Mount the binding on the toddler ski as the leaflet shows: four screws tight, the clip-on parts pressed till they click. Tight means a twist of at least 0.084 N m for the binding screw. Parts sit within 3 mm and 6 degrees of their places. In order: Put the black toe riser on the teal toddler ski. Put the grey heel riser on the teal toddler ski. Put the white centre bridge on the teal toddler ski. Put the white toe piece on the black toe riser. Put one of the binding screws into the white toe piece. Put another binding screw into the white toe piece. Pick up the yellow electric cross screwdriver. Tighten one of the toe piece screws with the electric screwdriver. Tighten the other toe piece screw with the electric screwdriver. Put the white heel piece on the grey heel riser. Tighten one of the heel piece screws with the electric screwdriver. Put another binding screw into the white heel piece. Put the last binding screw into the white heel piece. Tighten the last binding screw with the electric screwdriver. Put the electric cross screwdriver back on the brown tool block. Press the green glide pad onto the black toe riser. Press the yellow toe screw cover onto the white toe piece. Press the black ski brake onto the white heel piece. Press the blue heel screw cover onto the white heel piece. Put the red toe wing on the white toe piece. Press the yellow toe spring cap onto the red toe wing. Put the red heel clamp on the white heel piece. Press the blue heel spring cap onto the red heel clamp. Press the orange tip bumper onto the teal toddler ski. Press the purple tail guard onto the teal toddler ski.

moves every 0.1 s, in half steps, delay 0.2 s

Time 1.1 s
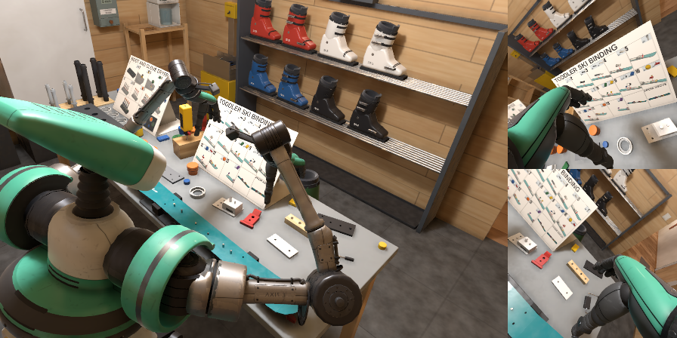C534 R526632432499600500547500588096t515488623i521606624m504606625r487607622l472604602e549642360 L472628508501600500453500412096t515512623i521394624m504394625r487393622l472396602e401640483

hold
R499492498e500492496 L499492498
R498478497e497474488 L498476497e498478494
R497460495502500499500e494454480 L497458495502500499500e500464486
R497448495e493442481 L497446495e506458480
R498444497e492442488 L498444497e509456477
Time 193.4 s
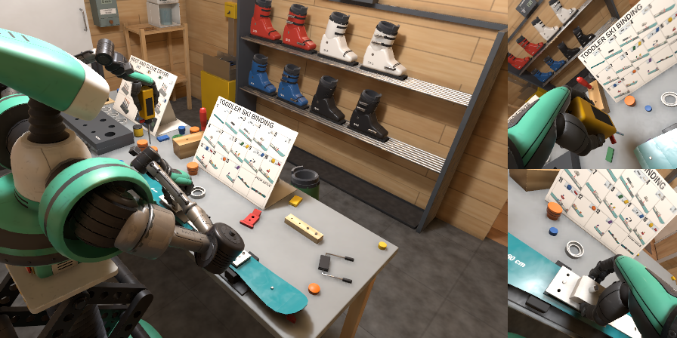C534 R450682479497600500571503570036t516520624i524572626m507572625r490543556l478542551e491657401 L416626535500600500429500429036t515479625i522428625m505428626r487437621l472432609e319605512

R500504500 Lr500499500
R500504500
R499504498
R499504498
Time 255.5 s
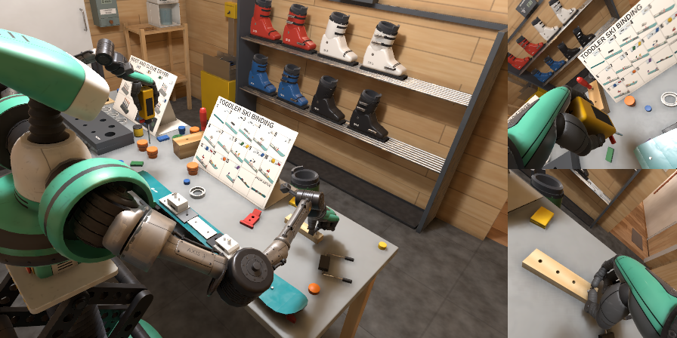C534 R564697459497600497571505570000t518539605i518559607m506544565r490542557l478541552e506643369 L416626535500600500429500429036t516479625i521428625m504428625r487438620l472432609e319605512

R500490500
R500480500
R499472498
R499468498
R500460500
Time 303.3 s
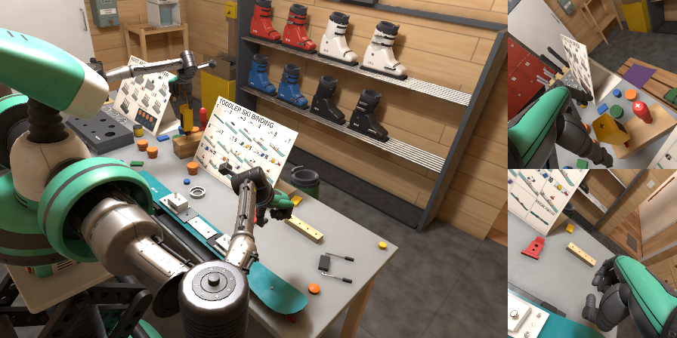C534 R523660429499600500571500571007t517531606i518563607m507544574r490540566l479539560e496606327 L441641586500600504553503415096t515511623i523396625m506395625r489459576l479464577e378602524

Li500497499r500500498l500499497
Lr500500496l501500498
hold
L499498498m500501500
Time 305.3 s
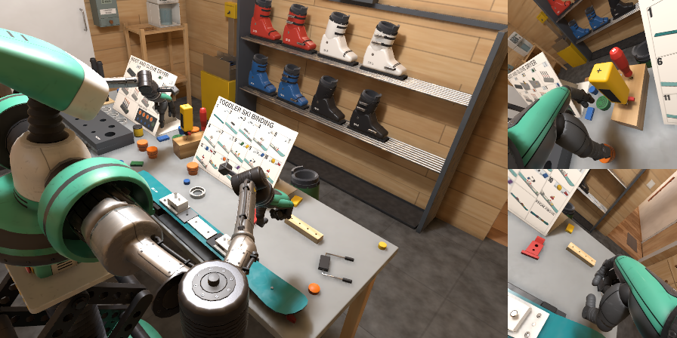C534 R523660429499600500571500571007t517531606i518563607m507544574r490540566l479539560e496606327 L422659576501600502476502403083t515501625i524402626m506403625r490460566l479461559e337609522

L469534484498536501500t500502500i500500499
L470534483500538500500t500495500i500503500m500505500r500500499l500500499
L469534484500538500500t500501500i500503500m500501500r500501500l500499500
L469532484498536501500t500494500i500505501m500503500
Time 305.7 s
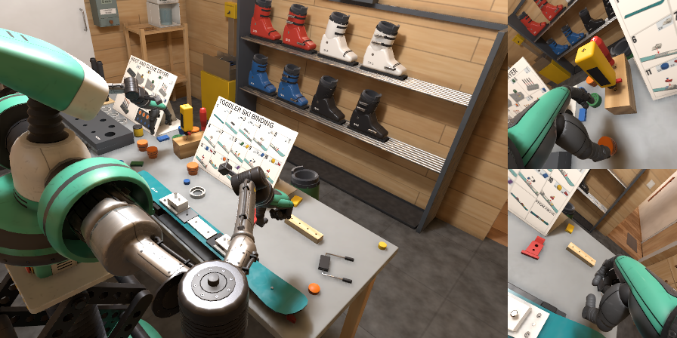C534 R523660429499600500571500571007t517531606i518563607m507544574r490540566l479539560e496606327 L416666572502600501451501413081t515500625i524403625m506405625r490459566l479461559e326611517

L470532483498536501500t500503499i500501500m500499500r500500501
L470534483498538501500t500501500i500501500m500501500
L468534483498538501500t500493500i500505500m500506500r500500499l501500499
L468534483500538500500t500498500i500502500m500502500r499500500l501500500
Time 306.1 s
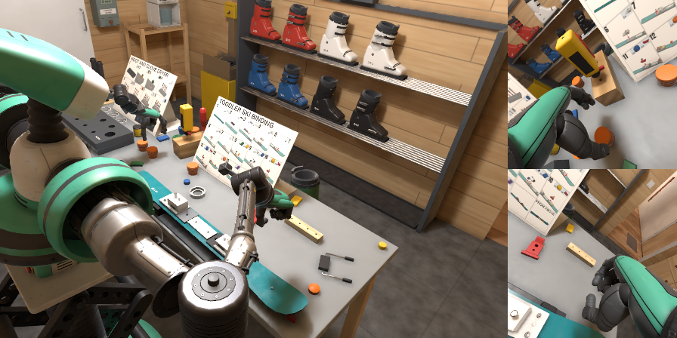C534 R523660429499600500571500571007t517531606i518563607m507544574r490540566l479539560e496606327 L410673569501600500429501429074t515497625i524407626m506408625r490460566l478461559e319611512

L470532483500536500500t500495500i500502500m500503500
L469532484498536501500t500503500i500499500m499500500
L469532484498538501500t500499500i500501500m500502500
L468534483500538500500t500492500i500504500m500505500r500500499l500500499
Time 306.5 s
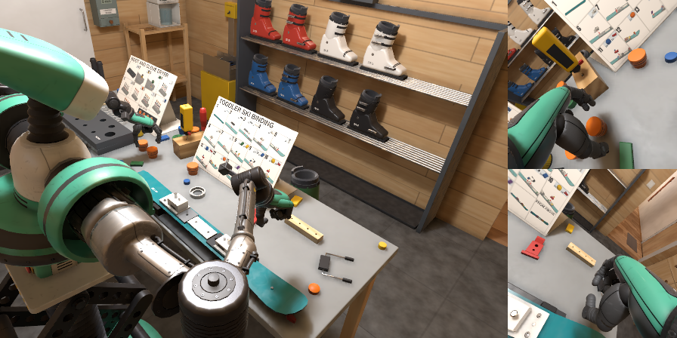C534 R523660429499600500571500571007t517531606i518563607m507544574r490540566l479539560e496606327 L403680565501600500413500451067t515493625i524410626m506412625r490460566l479460559e315611509

L470534483501538502500t500500499i500502500m500501500r501500500l500500501
L470532483501536502500t500497500i500502500m500503500l500501500
L473530484500536500500t500503500i500502500m500499500r500500501l500500501
L475530487500532500500t500501500
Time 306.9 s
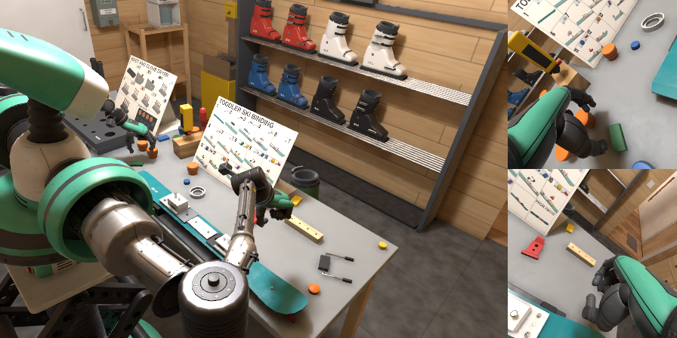C534 R523660429499600500571500571007t517531606i518563607m507544574r490540566l479539560e496606327 L397687561500600500403500476062t515491625i524413626m506415625r490460565l479461559e313612507

L483532492500520500500m500499500
L491530494498510501500
L496518498
L499506498501502502500
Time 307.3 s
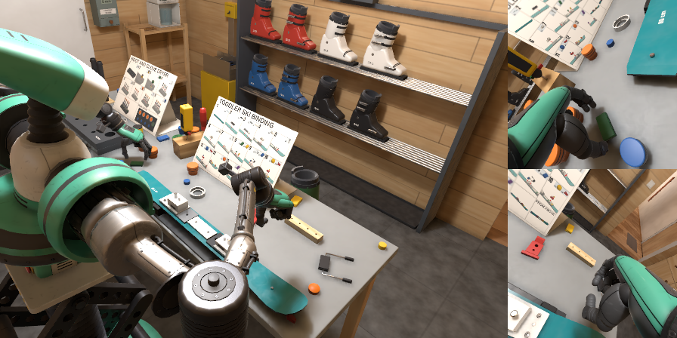C534 R523660429499600500571500571007t517531606i518563607m507544574r490540566l479539560e496606327 L393693559500600500400500495063t515492625i524415626m506414625r490460566l478461560e313612508

hold
hold
hold
L500502496499500498500
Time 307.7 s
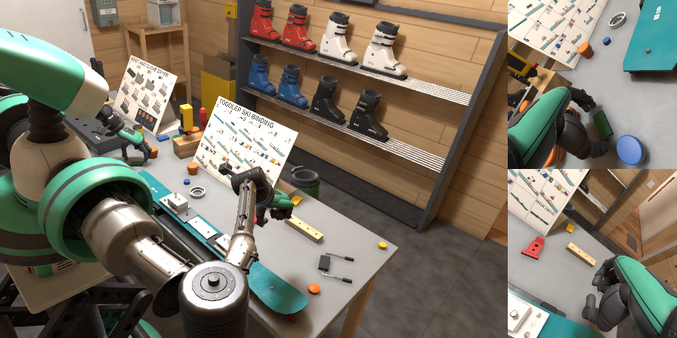C534 R523660429499600500571500571007t517531606i518563607m507544574r490540566l479539560e496606327 L392695559499600500400499496063t515492625i524415626m506414625r490460566l478461560e314613508

L500506493
L501510494
L502510499
L500510500
L500508500
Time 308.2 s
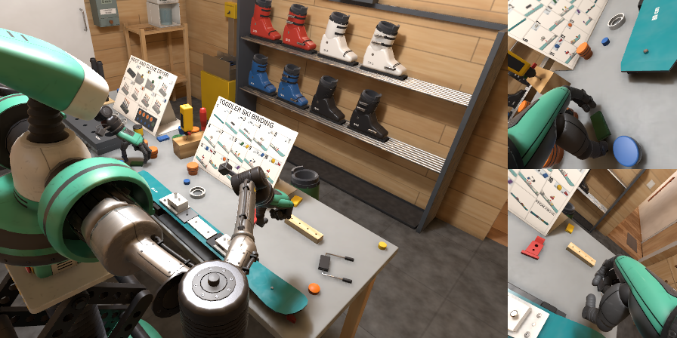C534 R523660429499600500571500571007t517531606i518563607m507544574r490540566l479539560e496606327 L393696558500600500400500496063t515492625i524415626m506414625r490460566l478461560e314613508

L500508500
L500506500
L500506500
L500504500
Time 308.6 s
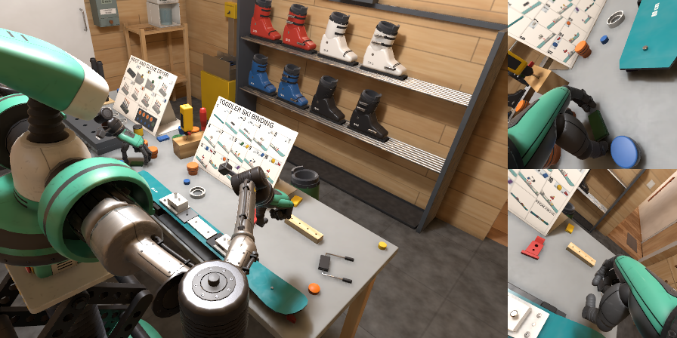C534 R523660429499600500571500571007t517531606i518563607m507544574r490540566l479539560e496606327 L393698558500600500400500496063t515492625i524415626m506414625r490460566l478461560e315613509

L500506500
L500506500
L500500500
hold
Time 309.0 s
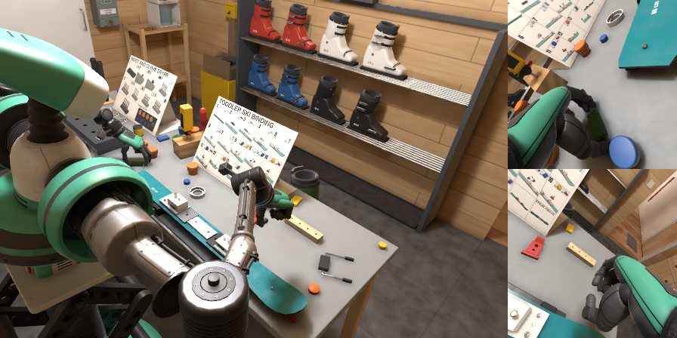C534 R523660429499600500571500571007t517531606i518563607m507544574r490540566l479539560e496606327 L393699558500600500400500496062t515492625i524415626m506415625r490460566l478461560e315613509

hold
hold
hold
hold
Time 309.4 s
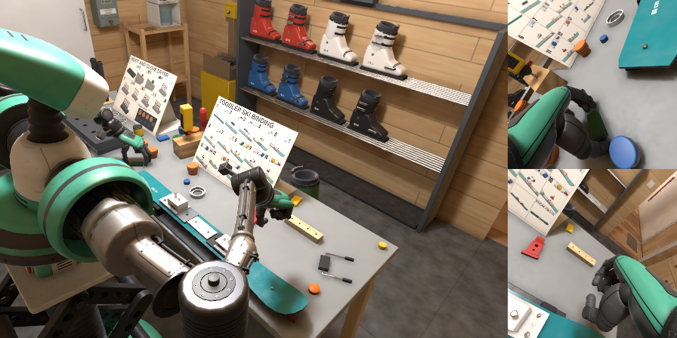C534 R523660429499600500571500571007t517531606i518563607m507544574r490540566l479539560e496606327 L393699558500600500400500496062t515492625i524415626m506415625r490460566l478461560e315613509

L498500501500498500500
L498498501t500498500i500502500m500503500
Lt500492500i500508500m500508500
Lt500488500i500511500m500512500
Lt500489500i500512500m500512500
Lt499500500i500502500m500502500
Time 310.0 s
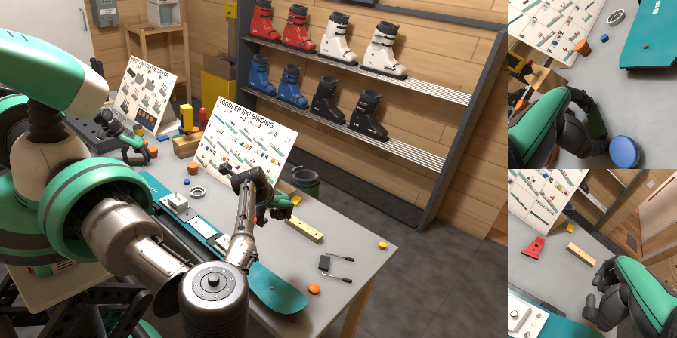C534 R523660429499600500571500571007t517531606i518563607m507544574r490540566l479539560e496606327 L393699558500600500400500495053t515487625i524420626m506420625r490460566l478461560e315613509

Lt500493499i500502499m500502499r500500499l501500499
Lt501484498i499505499m500504498r500500497l501500497
Lt502478496i499509498m500508497
Lt502480496m500509497r500500497l501500497
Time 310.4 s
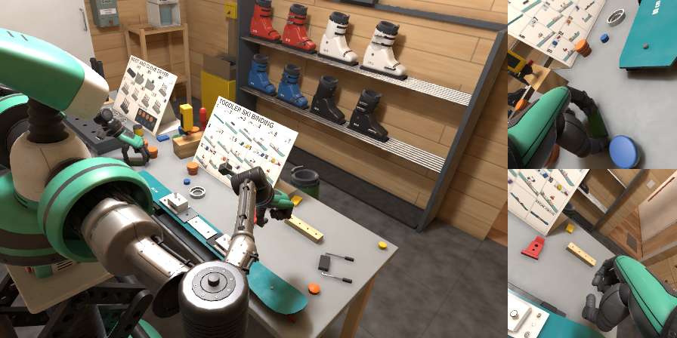C534 R523660429499600500571500571007t517531606i518563607m507544574r490540566l479539560e496606327 L393699558500600500400500495047t515485625i524424625m506423626r490460566l479461559e315613509

Lt502479496i499512498m500512497r500500497l501500498
Ll500500498
Lr500500497l500500498
hold
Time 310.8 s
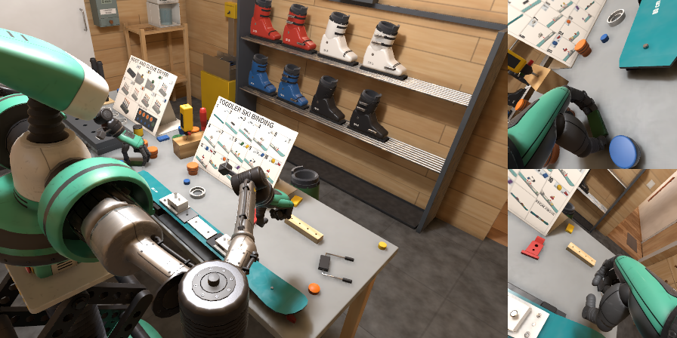C534 R523660429499600500571500571007t517531606i518563607m507544574r490540566l479539560e496606327 L393699558500600500400500495045t516484625i524424625m507424625r490460561l479460555e315613509

R500496500 L500498500t501479496m499511498r500499497l500499498
R501480494 L500484500
R505464485500502500500 L500464500
R515466453500508500500 L500438500r500499498l500499498
R525480420500512500500 L502416499
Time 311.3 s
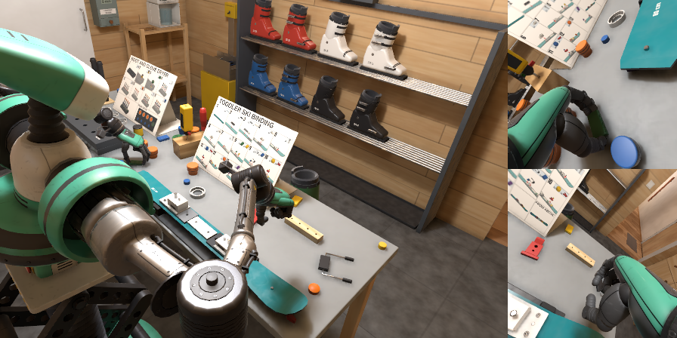C534 R523658429499600500571500571007t517531606i518563607m507544574r490540566l479539560e495605326 L393697558500600500400500495045t516484625i524424625m506424626r490459558l478459553e314613509

R532494401500516500500 L512400492500498500500
R532502404500516500500 L525400484500496500500r499498499
R526506425500512500500 L552424470500490500500
R520506449500508500500 L577454453499486498500
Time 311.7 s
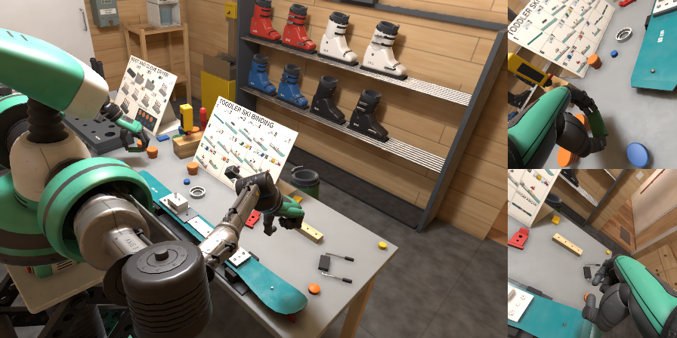C534 R528654412500600500577500564007t517531606i518563607m507544574r490540566l479539560e483589319 L394679557500600500400500494045t516484625i524424625m506424626r490459556l478459551e311611505

R513504475 L595480444499484498500
L599494440500482500500
R500500500 L599500440500482500500
L596498439499482498500
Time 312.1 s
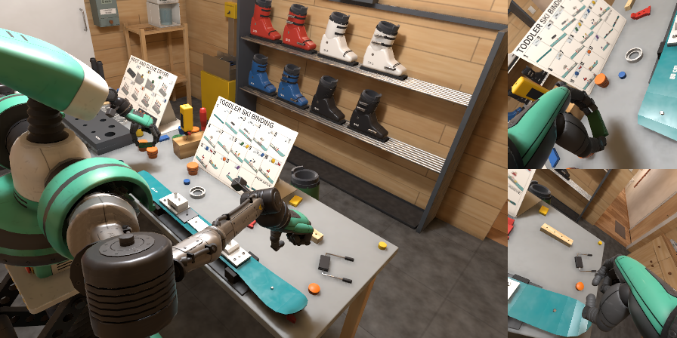C534 R532655403500600500580500560007t517531606i518563607m507544574r490540566l479539560e474582316 L410670547500600500401500484045t516484625i524424625m506424626r490457556l478459551e312610506

L595498437499482498500
L594498436499482498500e567506543
L591500430500482500500e573506541
L585498425500482500500
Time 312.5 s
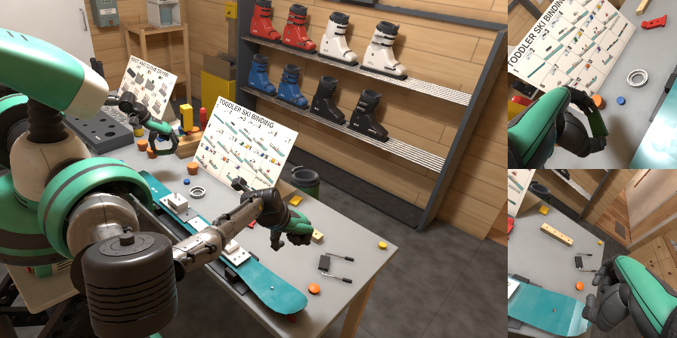C534 R532655403500600500580500560007t517531606i518563607m507544574r490540566l479539560e474582316 L430670534500600500404500472045t516484625i524424625m506424626r490457556l478459551e322613514

L580500416500482500500
L574500411499482498500
L566498406501484497500
L558498401500484500500e598512516
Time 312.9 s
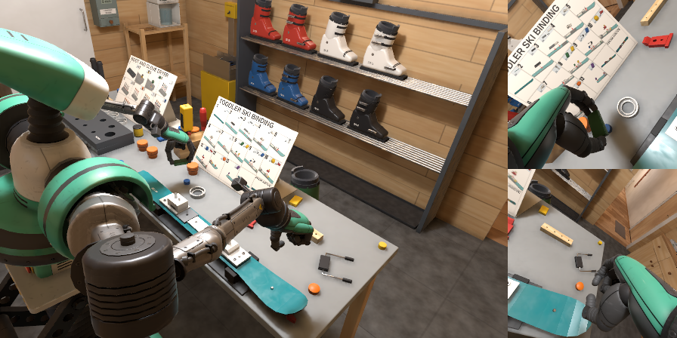C534 R532655403500600500580500560007t517531606i518563607m507544574r490540566l479539560e474582316 L447671519500600500409500460045t516484625i524424625m506424626r490457556l478459551e339615522

L552500399500486500500e607508508
L548500396500486500500
L545500396500486500500
L545498396500486500500
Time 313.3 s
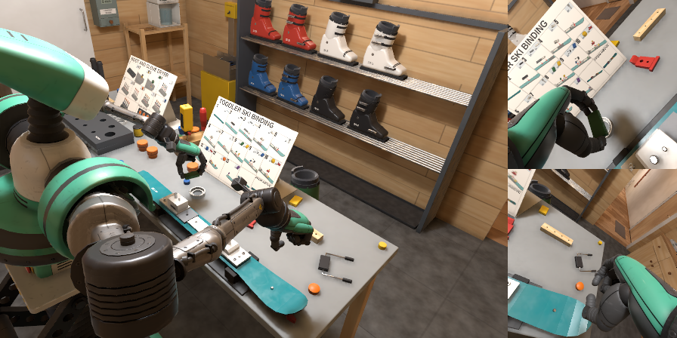C534 R532655403500600500580500560007t517531606i518563607m507544574r490540566l479539560e474582316 L459671498500600500414500450045t516484625i524424625m506424626r490457556l478459551e360618526

L545500396500486500500e620514469
L546500393500486500500e621510459
L544500394500488500500e616510448
L544500394500488500500e611512436
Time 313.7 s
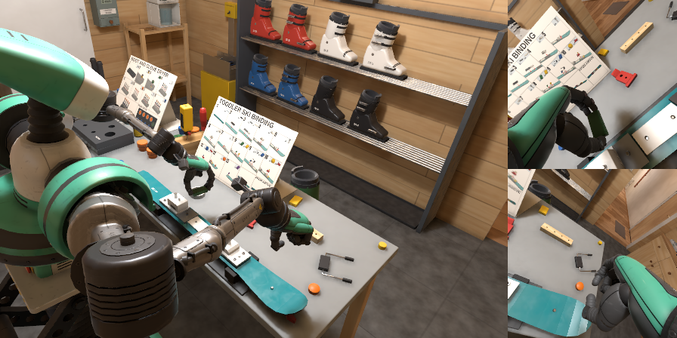C534 R532655403500600500580500560007t517531606i518563607m507544574r490540566l479539560e474582316 L469670476500600500419500441045t516484625i524424625m506424626r490457556l478459551e384621522

L545500396500486500500e605512426
L543508399500486500500e593514419
L535530414499490498500e570520427
L526554436501494497500
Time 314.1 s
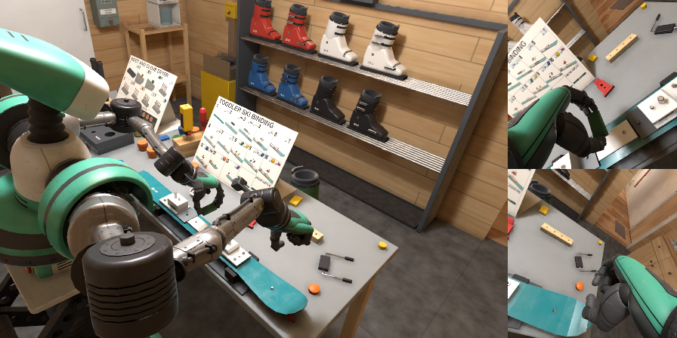C534 R532655403500600500580500560007t517531606i518563607m507544574r490540566l479539560e474582316 L478671455500600500426500433045t516484625i524424625m506424626r490457556l478459551e407623509

L512558466
R498498501 L504544488500498500500
L500524500
hold
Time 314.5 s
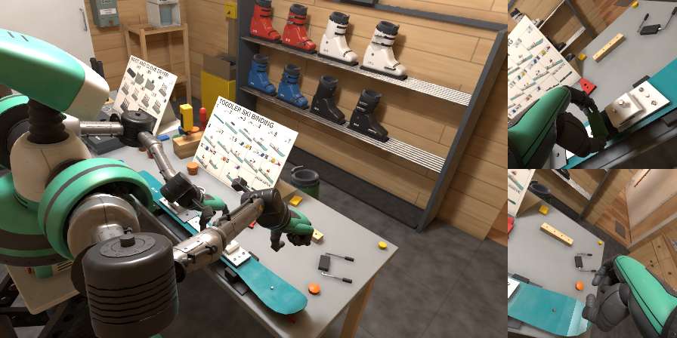C534 R532655403500600500580500560007t517531606i518563607m507544574r490540566l479539560e474582316 L483681443500600500429500430045t516484625i524424625m506424626r490457556l478459551e418628497

hold
hold
L502498499
L507500500
L510500501500498500500t500479496m500511497
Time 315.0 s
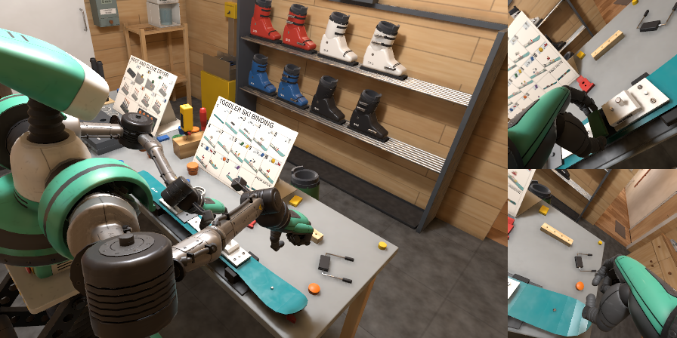C534 R532655403500600500580500560007t517531606i518563607m507544574r490540566l479539560e474582316 L483683443500600500429500430045t516484625i524424625m506424626r490457556l478459551e418630496

L506504501
L502510499e496514498
L499512498e494516499
L500510500
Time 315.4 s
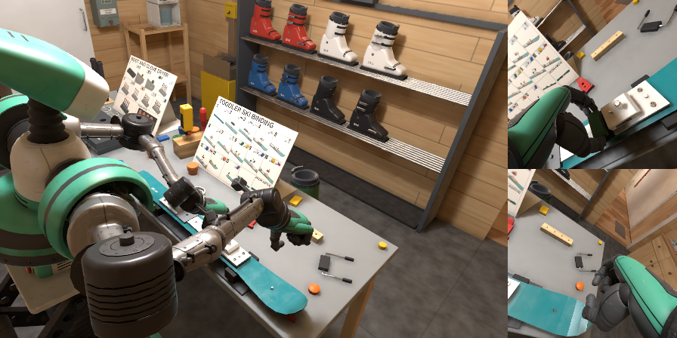C534 R532655403500600500580500560007t517531606i518563607m507544574r490540566l479539560e474582316 L485683443500600500430500429045t515484625i524424625m506424626r490457556l478459551e419630496

L498510501
L500508500
L500506500
L500506500
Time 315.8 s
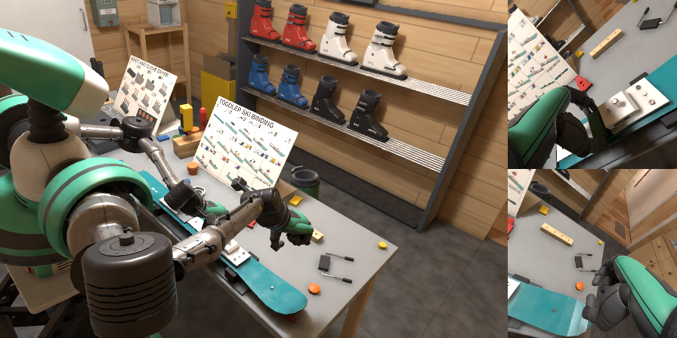C534 R532655403500600500580500560007t517531606i518563607m507544574r490540566l479539560e474582316 L485686443500600500430500429045t515484625i524424625m506424626r490457556l478459551e418633495

L500506500
L500508500
L500510500
hold
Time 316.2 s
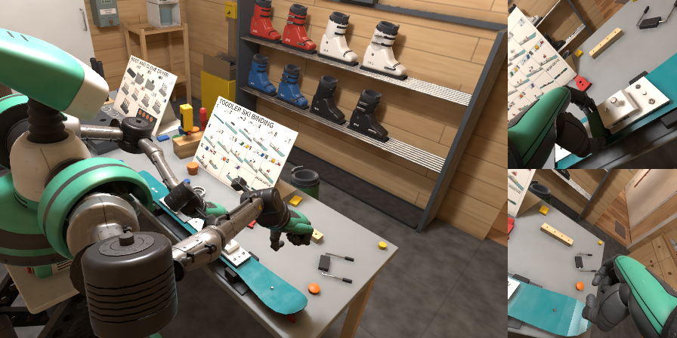C534 R532655403500600500580500560007t517531606i518563607m507544574r490540566l479539560e474582316 L485687443500600500430500429045t514484624i524424625m506424626r490457556l478459551e418633495

L500500500t503479496
hold
hold
hold
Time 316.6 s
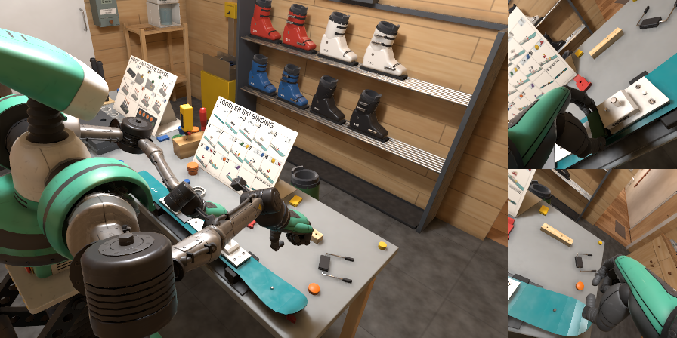C534 R532655403500600500580500560007t517531606i518563607m507544574r490540566l479539560e474582316 L485687443500600500430500429045t514484624i524425625m506424625r490457556l478459551e418633495

hold
hold
L499498498
L499496498
L499496498
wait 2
L499498498
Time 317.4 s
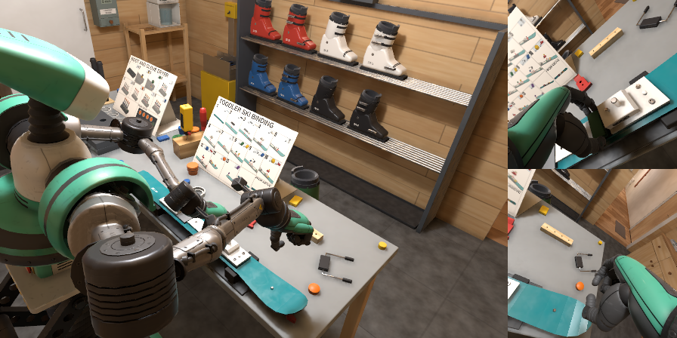C534 R532655403500600500580500560007t517531606i518563607m507544574r490540566l479539560e474582316 L485687443500600500430500429045t515484624i524424625m506424626r490457556l478459551e418633495

L499500498t503484497i499508499m500509497
Lt501494500i500503500m500503500
Lt500501500i500499500m500499500
Lt500501500i500499500m500499500
Lt500502500i500499500m500499500
Lt500502500i500498500m500498500
Lt500505500i500495500m500494500r500501501l500501501
Li500494500m500494500r500501502l500501504
Lr500502506l500501503
Lm500499500r500501504l501501505
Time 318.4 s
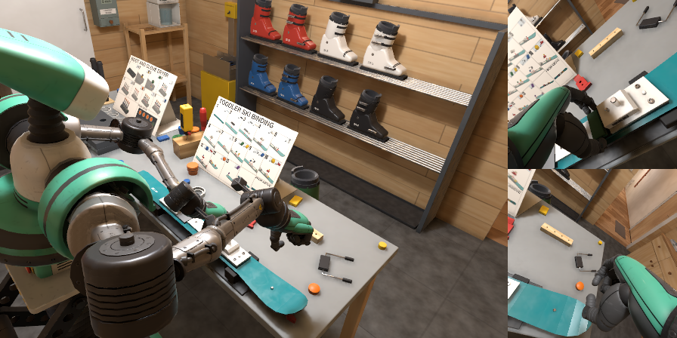C534 R532655403500600500580500560007t517531606i518563607m507544574r490540566l479539560e474582316 L485687443500600500430500429053t515488625i524420626m507419626r490457556l478459551e418633495

L500498500r501503504l501501504
L500488500r501502503l501501504
L500478500r500501503
L500474500
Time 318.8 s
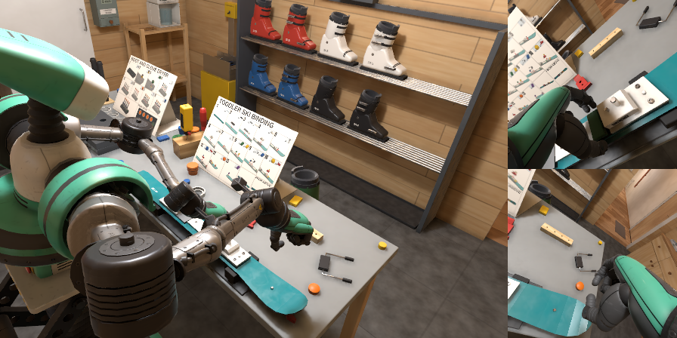C534 R532655403500600500580500560007t517531606i518563607m507544574r490540566l479539560e474582316 L485687443500600500430500429060t514491625i524416626m507416626r490460562l478460557e418633495

L500478500l500500501
Lr500499501
L500496500r500499501
Lr500499501
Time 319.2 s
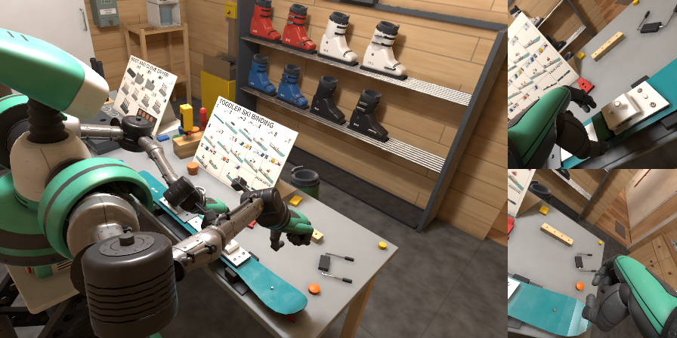C534 R532655403500600500580500560007t517531606i518563607m507544574r490540566l479539560e474582316 L485682443500600500430500429060t514491625i524416626m507416626r490461564l479461559e418632495

hold
L498496501
L499480506
L495462515500498500500
L488462545500490500500
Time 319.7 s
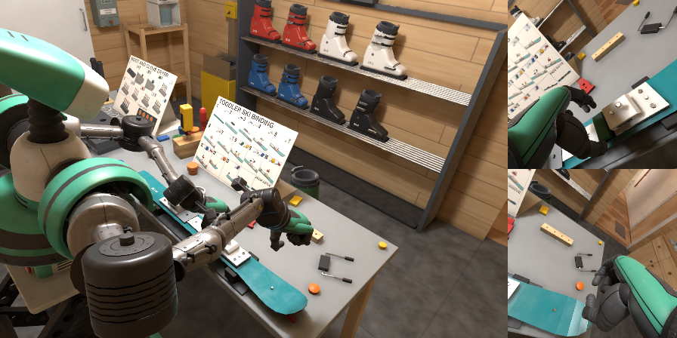C534 R532655403500600500580500560007t517531606i518563607m507544574r490540566l479539560e474582316 L485681443500600500430500429060t514491625i524416626m507416626r490460566l478461560e418632495

L479474579500484500500e463484550
L474488604500480500500e448488559
L472496613500478500500m500499500e439492557
L472502613500476500500e436496552
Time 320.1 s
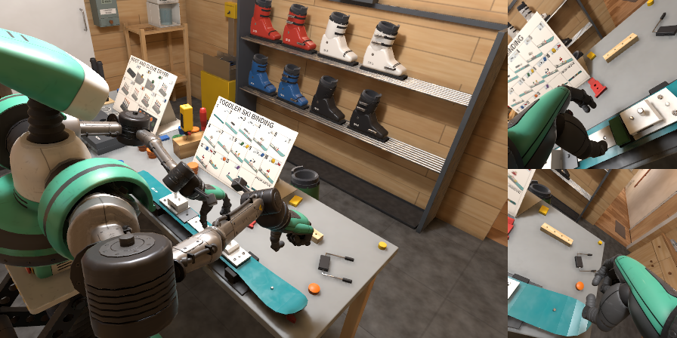C534 R532655403500600500580500560007t517531606i518563607m507544574r490540566l479539560e474582316 L482675452500600500434500425060t515491625i524416626m507416626r490460566l478461560e414629501

L471502611500478500500t500501500i500499500e436494548
L471502611500478500500e435494543
L471500611500478500500e436494538
L470502614500476500500e438492532
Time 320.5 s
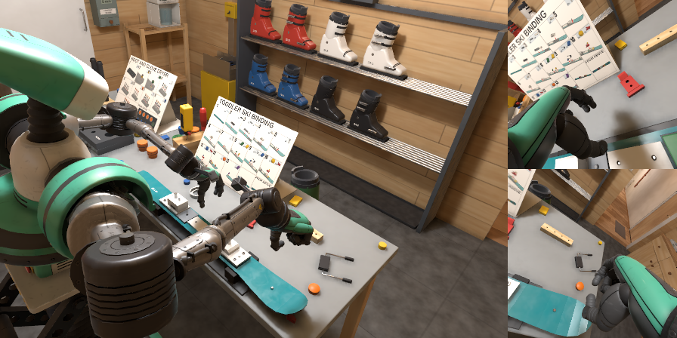C534 R532655403500600500580500560007t517531606i518563607m507544574r490540566l479539560e474582316 L476675476501600500447500415061t514491625i524416626m507415626r490460566l478461560e401628513

L470502614501476502500i500499500
L472500613501478502500
L473500610500478500500t501501500m500499500
L470502606502478499500
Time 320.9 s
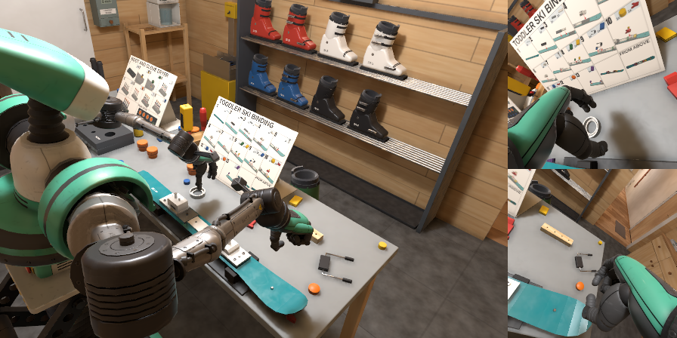C534 R532655403500600500580500560007t517531606i518563607m507544574r490540566l479539560e474582316 L470675499500600500462500407062t514491625i524415626m507415626r490460566l478461560e387626520

L472502598502480499500e460488511
L480502577500486500500
L487498551500490500500
L493500523
